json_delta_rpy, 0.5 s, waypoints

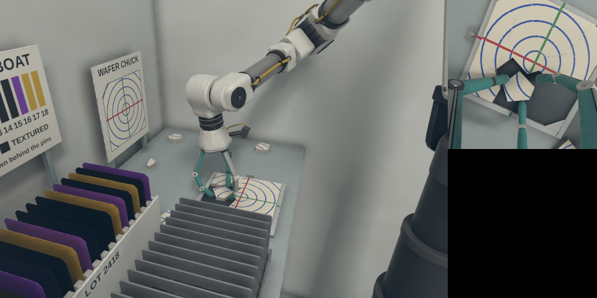R 286 -401 822, -16 1 -99, 57 82 -8, 54, tips 0 -32 199, 28 17 199, -30 17 199. Base. Camera 458 304 1337, -21 -86 -47, -97 23 1

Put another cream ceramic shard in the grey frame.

{"arm": {"position": {"x": -28.9, "y": -13.2, "z": 2.5}, "rotation": {"roll": 0.4, "pitch": 2.6, "yaw": 1.2}, "thumb": {"thumb_x": 0.0, "thumb_y": -2.0, "thumb_z": 1.0}, "index": {"index_x": 1.3, "index_y": 0.1, "index_z": 0.0}, "middle": {"middle_x": 0.4, "middle_y": 0.7, "middle_z": 0.0}}, "base": {"forward": 0.0, "left": -0.1, "turn_left": 0.0}}
